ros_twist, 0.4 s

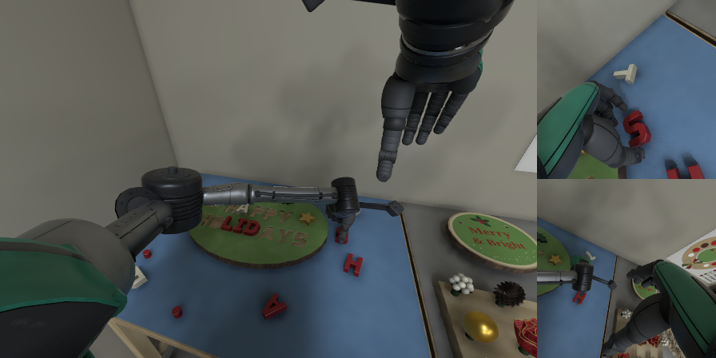R 425 66 381, 0 0 -100, 100 0 0, 96, tips 15 -12 123, 21 106 124, 4 106 125, -13 107 122, -28 104 102. L 611 148 31, 0 1 -100, -97 -26 0, 41, tips 15 -8 125, 15 -85 126, 7 -43 74, -10 -40 66, -21 -39 60. Base. Head 33 29. Camera 113 50 522, 69 48 -55, 55 -84 -5

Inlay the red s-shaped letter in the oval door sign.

right_twist: {linear: {x: 0.000, y: 0.000, z: 0.000}, angular: {x: 0.00, y: 0.00, z: 0.00}}
right_gripper: {position: 0.096}
right_thumb: {thumb_x: 0.000, thumb_y: 0.000, thumb_z: 0.000}
right_index: {index_x: 0.000, index_y: 0.000, index_z: 0.000}
right_middle: {middle_x: 0.000, middle_y: 0.000, middle_z: 0.000}
right_ring: {ring_x: 0.000, ring_y: 0.000, ring_z: 0.000}
right_little: {little_x: 0.000, little_y: 0.000, little_z: 0.000}
left_twist: {linear: {x: 0.000, y: 0.000, z: -0.019}, angular: {x: 0.00, y: 0.00, z: 0.00}}
left_gripper: {position: 0.042}
left_thumb: {thumb_x: 0.000, thumb_y: 0.000, thumb_z: 0.000}
left_index: {index_x: 0.000, index_y: 0.000, index_z: 0.000}
left_middle: {middle_x: 0.000, middle_y: 0.000, middle_z: 0.000}
left_ring: {ring_x: 0.000, ring_y: 0.000, ring_z: 0.000}
left_little: {little_x: 0.000, little_y: 0.000, little_z: 0.000}
cmd_vel: {linear: {x: 0.000, y: 0.000}, angular: {z: 0.000}}
head: {pan: 0.00, tilt: 0.00}
